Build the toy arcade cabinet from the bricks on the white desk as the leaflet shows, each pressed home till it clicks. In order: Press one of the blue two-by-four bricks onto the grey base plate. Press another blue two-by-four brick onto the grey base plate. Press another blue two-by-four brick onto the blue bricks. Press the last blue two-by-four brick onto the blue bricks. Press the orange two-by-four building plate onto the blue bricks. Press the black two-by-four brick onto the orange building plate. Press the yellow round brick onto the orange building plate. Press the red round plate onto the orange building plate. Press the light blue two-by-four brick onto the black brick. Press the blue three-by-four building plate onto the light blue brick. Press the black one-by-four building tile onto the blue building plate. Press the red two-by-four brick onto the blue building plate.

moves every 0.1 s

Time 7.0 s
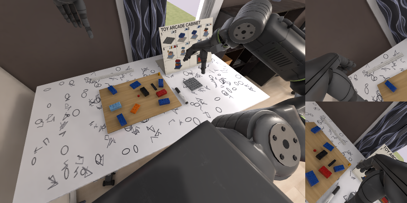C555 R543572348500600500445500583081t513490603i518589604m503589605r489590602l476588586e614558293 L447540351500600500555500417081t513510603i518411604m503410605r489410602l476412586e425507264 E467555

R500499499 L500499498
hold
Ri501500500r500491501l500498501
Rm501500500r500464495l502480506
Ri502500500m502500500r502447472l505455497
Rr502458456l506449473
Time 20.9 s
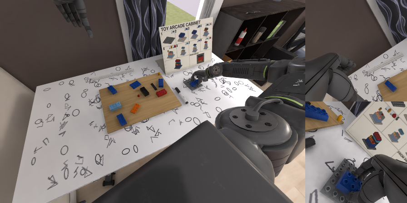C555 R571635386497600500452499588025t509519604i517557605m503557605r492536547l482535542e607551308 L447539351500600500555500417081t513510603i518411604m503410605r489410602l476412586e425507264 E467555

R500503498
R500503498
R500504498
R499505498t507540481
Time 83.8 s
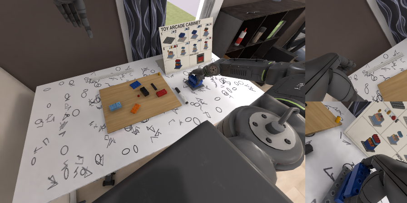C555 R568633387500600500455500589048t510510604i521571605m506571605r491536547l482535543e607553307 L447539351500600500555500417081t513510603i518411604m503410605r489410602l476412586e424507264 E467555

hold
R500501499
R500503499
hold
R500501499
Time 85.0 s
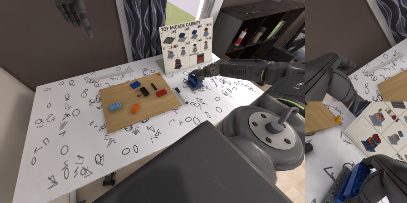C555 R568633387500600500455500589052t510508604i521573605m506571605r491536547l482535543e607553308 L447539351500600500555500417081t513510603i518411604m503410605r489410602l476412586e425507264 E467555

Rt500498500i500501500m500503500
Rt501494499i500504500m500506500r500499501l500499501
Rt502487499i499509500m500510500r500499504
Rt503483499i499512500m500512500r500499503l501498504
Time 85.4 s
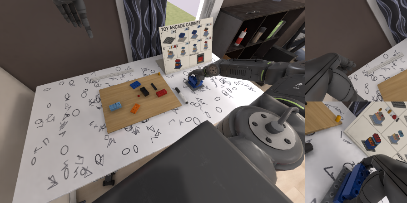C555 R568633387500600500455500589063t510503603i521579605m506578605r491535549l481534543e607553308 L447539351500600500555500417081t513510603i518411604m503410605r489410602l476412586e425507264 E467555

Rt503486499i499507500m500507500r500499506l500499503
Rt503491499i500501500m500501500r500499504l501499505
Rt502497500i500497501m500497500r500500504
Rt501500501r500500502
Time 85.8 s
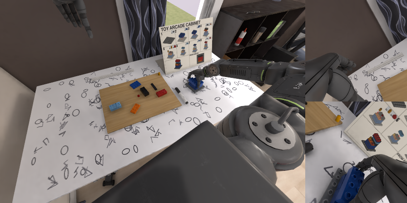C555 R568634387500600500455500589081t514488603i520585605m506584605r491534554l482533549e607553308 L447539351500600500555500417081t513510603i518411604m503410605r489410602l476412586e424507264 E467555

Rt499506502i500498500l500500501
Rt499507502l500500501
Rt499508502
Rt499507501
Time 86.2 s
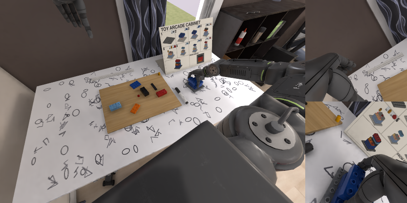C555 R568633387500600500455500589076t513493604i520582605m506582605r492534555l482533550e607553308 L447539351500600500555500417081t513510603i518411604m503410605r489410602l476412586e424507264 E467555

hold
Rt500504500
hold
Rt500502499
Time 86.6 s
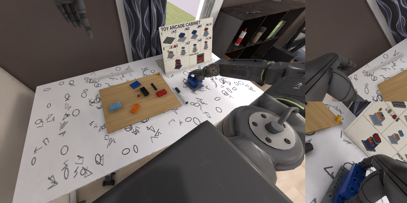C555 R568634387500600500455500589072t513498605i520583605m506582605r492534555l482533550e607553308 L447539351500600500555500417081t513510603i518411604m503410605r489410602l476412586e424507264 E467555

Rt500501499
Rt500499500
Rt500499500i500498500m500498500
Rt500494500i500503500m500504500
Rt500493500i500506500m500506500
